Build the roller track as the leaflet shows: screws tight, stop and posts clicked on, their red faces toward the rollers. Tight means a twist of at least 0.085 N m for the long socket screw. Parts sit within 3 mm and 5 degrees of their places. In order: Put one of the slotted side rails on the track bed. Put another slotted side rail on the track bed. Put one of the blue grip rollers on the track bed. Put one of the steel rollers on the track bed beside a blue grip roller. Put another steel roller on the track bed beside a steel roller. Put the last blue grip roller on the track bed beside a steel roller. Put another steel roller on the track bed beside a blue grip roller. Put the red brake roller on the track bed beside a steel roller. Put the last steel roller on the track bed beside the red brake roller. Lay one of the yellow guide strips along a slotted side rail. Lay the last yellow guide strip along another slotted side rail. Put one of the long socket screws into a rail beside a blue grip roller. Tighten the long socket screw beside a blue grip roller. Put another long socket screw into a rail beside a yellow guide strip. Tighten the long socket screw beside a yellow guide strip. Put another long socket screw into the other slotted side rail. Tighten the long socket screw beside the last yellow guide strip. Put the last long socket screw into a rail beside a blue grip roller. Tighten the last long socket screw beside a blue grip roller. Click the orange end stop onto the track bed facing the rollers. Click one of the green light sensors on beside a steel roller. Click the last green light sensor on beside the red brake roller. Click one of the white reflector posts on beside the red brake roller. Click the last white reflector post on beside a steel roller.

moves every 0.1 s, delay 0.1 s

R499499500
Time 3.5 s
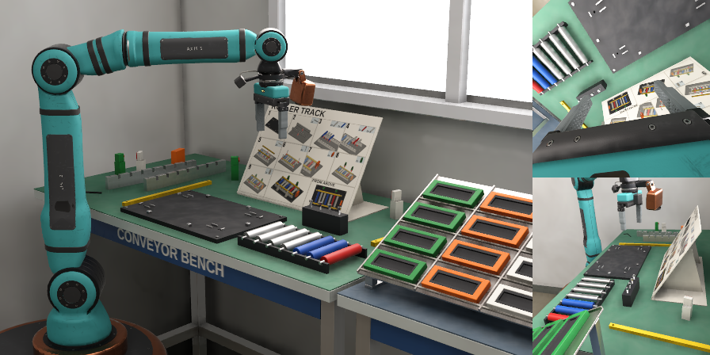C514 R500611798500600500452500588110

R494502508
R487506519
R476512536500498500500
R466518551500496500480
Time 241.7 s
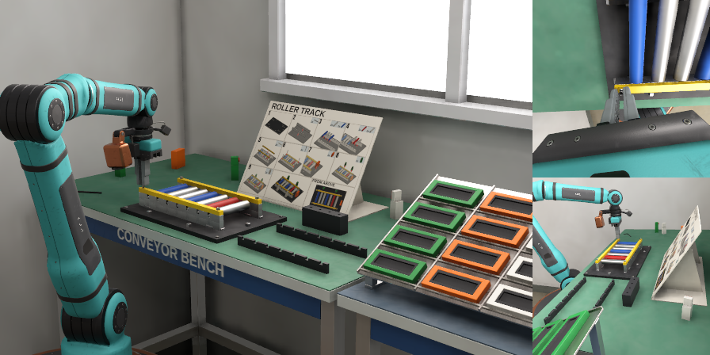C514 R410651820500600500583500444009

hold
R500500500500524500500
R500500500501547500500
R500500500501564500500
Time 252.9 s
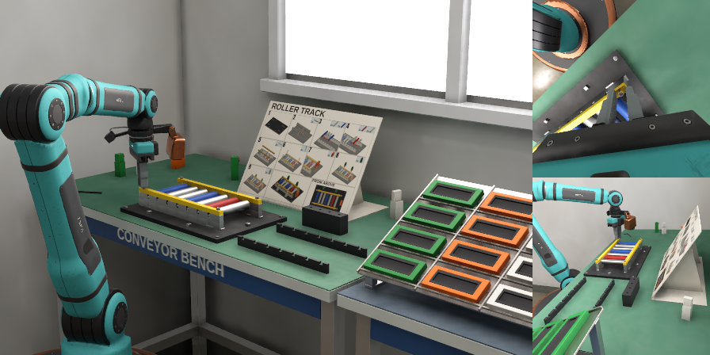C514 R410652821500600500455500590018

R500499500501430500500
R499499500500430499500
R499499499500430499500
R499499499500431500500
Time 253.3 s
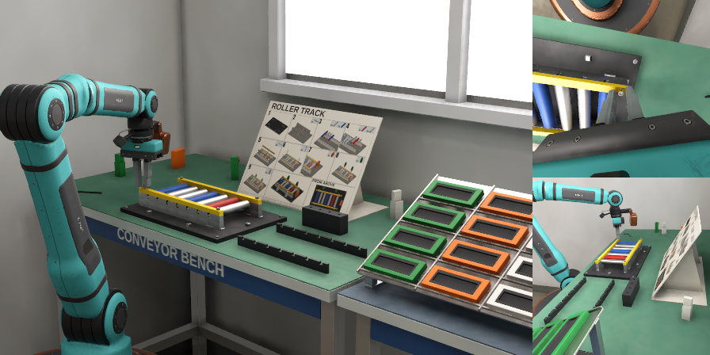C514 R410652821500600500404500527018

R500500499500431500500
R500500500500431500500
R499499500500431500500
R499499500499431500500
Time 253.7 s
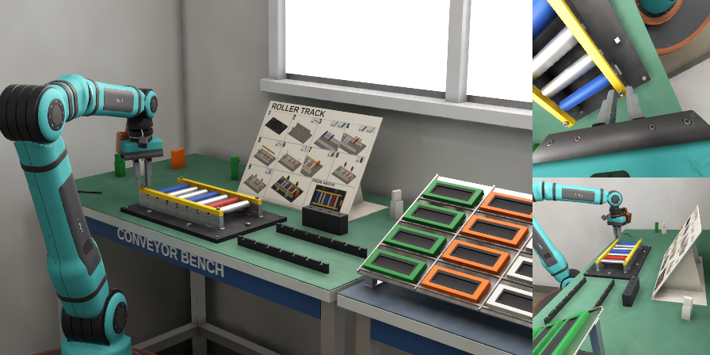C514 R410652820500600501415501447018

R499499500499431500500
R500500500500431500500
R500499500500431500500
R499499499500430500500
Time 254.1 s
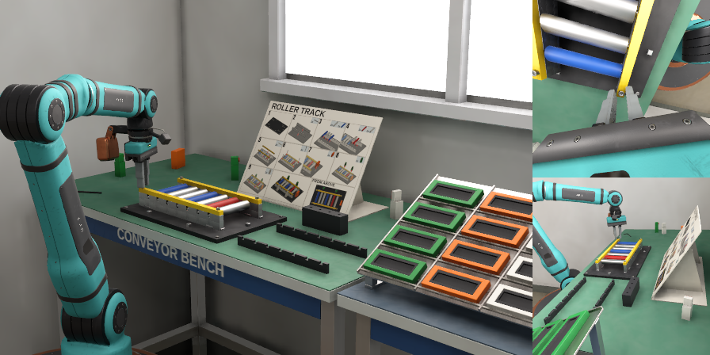C514 R410652821500600500481500402018

R499499500499430499500
R499500500500430499500
R499500500500435499482
R499499499500454500500
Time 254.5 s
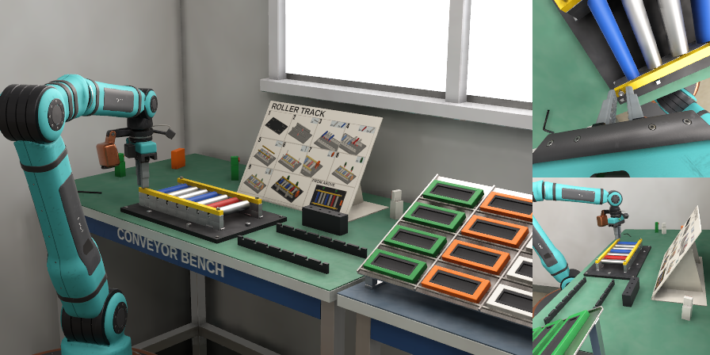C514 R410652821500600501560500420018

R499499499499476500500
hold
hold
hold
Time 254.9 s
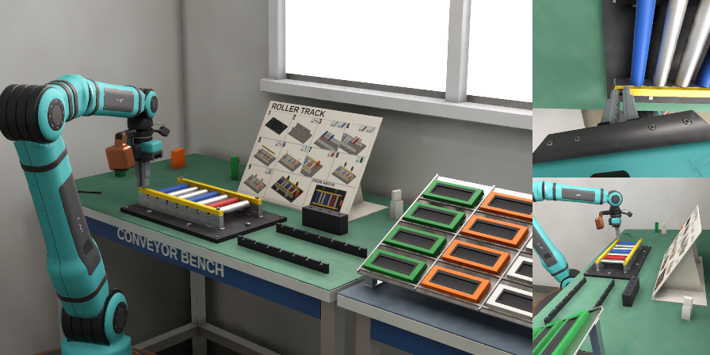C514 R410652821500600500587500451008

R499499500500524500500
R499499500500547500500
R499499500500565500500
R499499500501568500500
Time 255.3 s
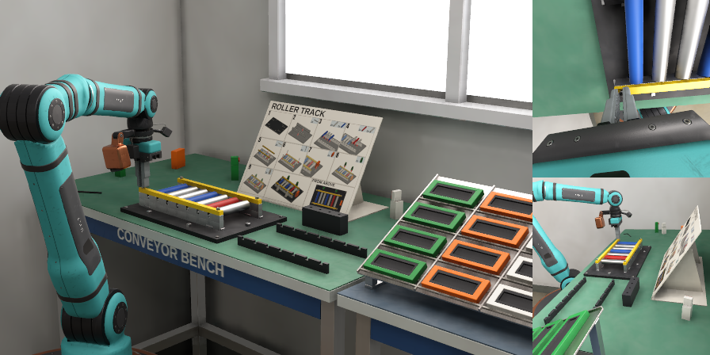C514 R410652820500600500574500433008

R499499500501569500500
R499499500501569500500
R499499500501569501500
R499499500501569501500
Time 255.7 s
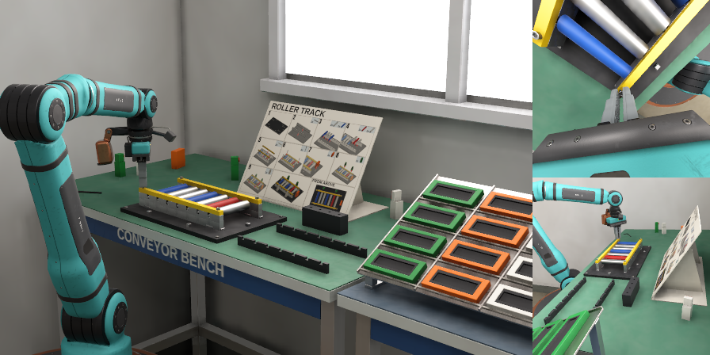C514 R410652820501600500501500400008

R499499500501569500500
R499499500501569500500
R499499500501569500500
R499499500501570500500
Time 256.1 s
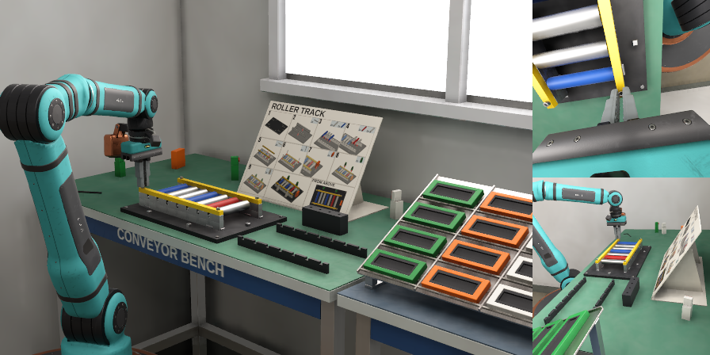C514 R410652820500600500427500432008

R499499500500570500500
R499499500500569500500
R499499500500569500500
R499499500500569500500
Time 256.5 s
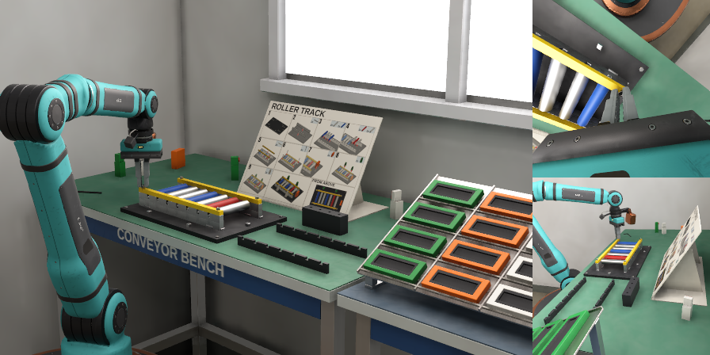C514 R410652820500600500400500508008

R500499500500569500500
R500499500500569500500
R500499500500569499500
R500499500500570499500
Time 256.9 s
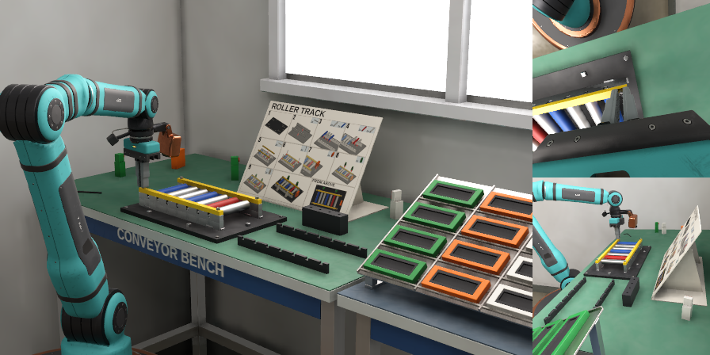C514 R410652820499600500438499579008

R500499500500570499500
R500499500500570500500
R500499500500569500500
R500499500500569500500
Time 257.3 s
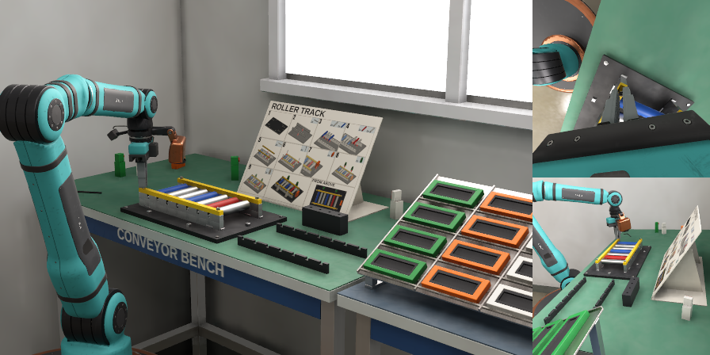C514 R410652820500600501517499599008

R500499500500569500500
R500499500500569500500
R500499500500569501500
R500499500500565501510
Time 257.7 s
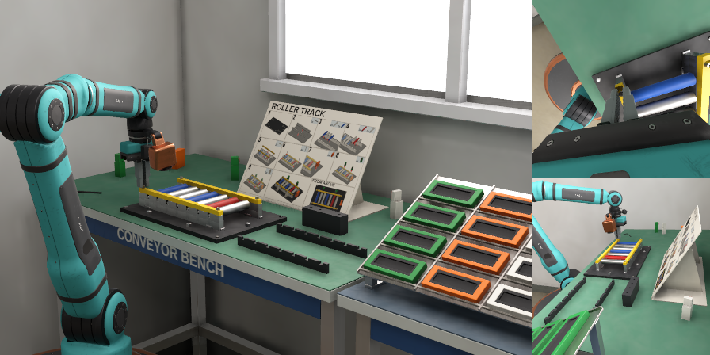C514 R410652820501600501584499554008

R499499500500546501500
R499500499500524500500
R499500499
R499500499500497500500
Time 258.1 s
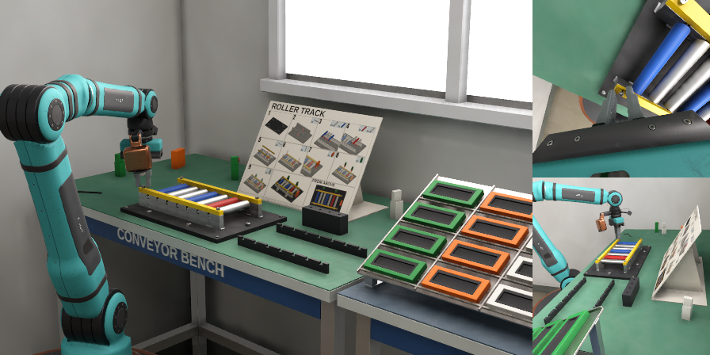C514 R410652821500600501600500496018

R499499500499477500500
R499499500499455500500
R500499500500438500500
R500499500500432500500
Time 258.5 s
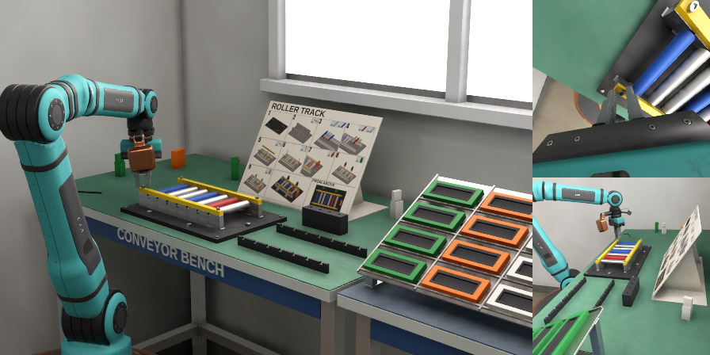C514 R410652820500600500598500517018

R499499500500430500500
R499499500500430499500
R499499500500430499500
R499499499501431499500
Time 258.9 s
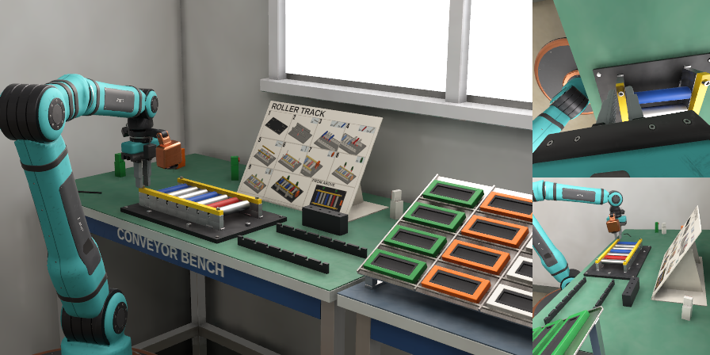C514 R410652821500600500563500578018

R499500499500431500500
R499500499500431500500
R500500500500431500500
R500499500500431500500
